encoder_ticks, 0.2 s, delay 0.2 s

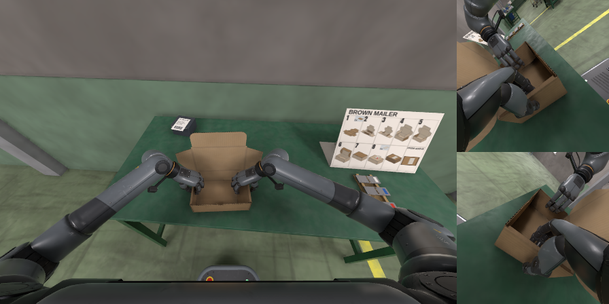R joints 27 49 -50 111 76 -59 -44, 449 -74 40, 0 0 -100, -4 100 0, 45, tips 17 16 123, 26 78 125, 6 78 125, -15 78 121. L joints 11 49 -30 117 76 -70 -50, 435 149 58, 0 0 -100, -1 100 0, 3, tips 17 -37 123, 24 -57 124, 6 -57 125, -14 -58 120. Torso joints 765. Base. Head 0 49. Camera 126 -1 667, 66 0 -75, 0 -100 0
2357,2602,1479,3314,2912,1372,1552,45,17,16,123,26,78,125,6,78,125,-15,78,121,2172,2611,1710,3378,2911,1246,1477,3,17,-37,123,24,-57,124,6,-57,125,-14,-58,120,765,0,0,2048,2047,2604

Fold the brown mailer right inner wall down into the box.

2349,2601,1477,3295,2918,1380,1527,45,17,16,123,26,77,125,6,77,124,-16,79,121,2171,2608,1704,3368,2910,1247,1472,0,21,-64,111,23,-40,117,6,-49,121,-14,-56,120,764,0,0,2048,2045,2605
